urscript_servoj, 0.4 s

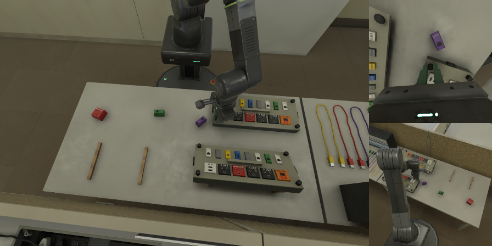R joints -28 45 92 0 43 94, 511 169 777, 0 0 -100, -91 -41 0, 14. Torso joints 380. Base. Camera 843 76 1430, -41 -6 -91, -10 99 -2
servoj([-0.4939, 0.7853, 1.6129, 0.0011, 0.7422, 1.6387])
rq_move(223)
set_torso([0.380])
set_base([0.000, 0.000, 0.0000])

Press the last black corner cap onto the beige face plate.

servoj([-0.4935, 0.8057, 1.6153, 0.0010, 0.7190, 1.6383])
rq_move(255)
